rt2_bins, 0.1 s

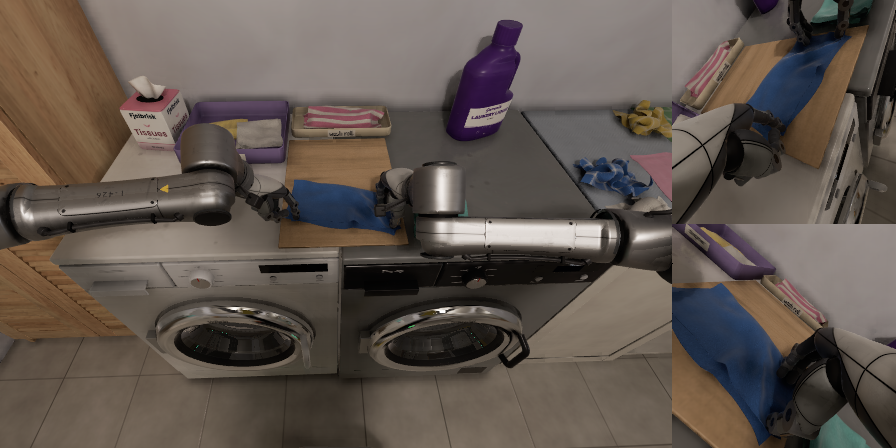R 627 -114 28, 14 2 -99, 97 18 14, 46, tips 13 18 134, 25 80 136, 6 81 135, -11 81 131. L 574 139 31, -16 11 -98, -81 55 19, 0, tips 27 -85 102, 31 -119 131, 5 -44 70, -11 -41 63. Base. Head 0 49. Camera 133 1 552, 66 0 -75, 0 -100 0

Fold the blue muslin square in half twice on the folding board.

0 129 127 128 128 128 128 138 129 129 128 128 128 128 128 128 128 128 128 128 128 128 128 128 128 128 255 128 128 128 128 128 128 128 128 128 128 128 128 128 128 128 128 128
